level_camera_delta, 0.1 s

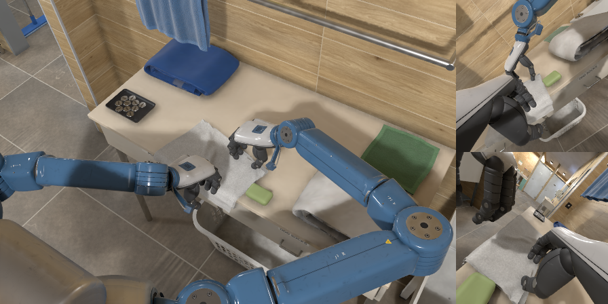R -17 1143 865, -14 98 10, -80 -18 58, 46, tips 21 33 176, 30 100 178, 6 99 178, -18 100 172, -39 103 155. L -146 1102 701, 3 100 4, -62 6 -78, 45, tips 21 -33 177, 30 -100 178, 5 -100 178, -18 -100 172, -39 -103 155. Camera 2051, -5 79 62, 100 7 0

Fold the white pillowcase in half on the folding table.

R502500509500500500499t500501500i499500500m500500500l500500500 L500500500500500500501t500500499r500500500l500500500
